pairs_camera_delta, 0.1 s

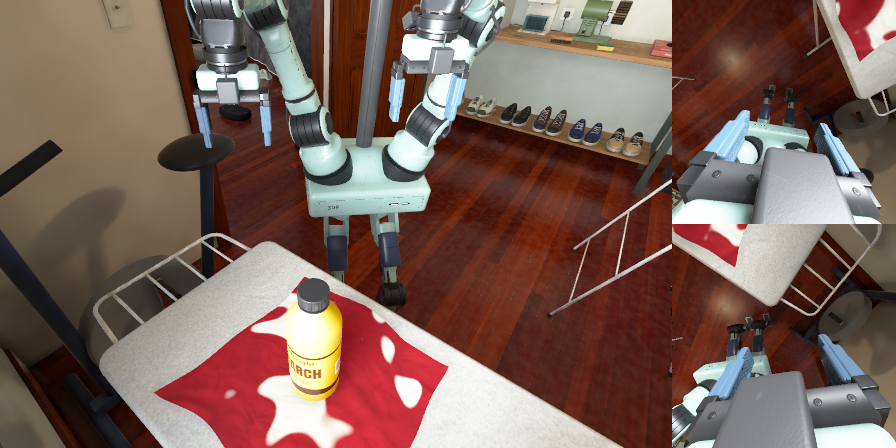R -179 -158 654, -3 78 62, -99 6 -12, 94. L 156 -202 644, -3 78 62, -99 6 -12, 94. Camera 1400, 3 -78 -62

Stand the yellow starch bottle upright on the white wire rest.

R: position x=+2 y=-24 z=-23 rotation rx=-0.2 ry=+0.1 rz=-0.1 | L: position x=+1 y=-24 z=-23 rotation rx=+0.0 ry=-0.1 rz=+0.0
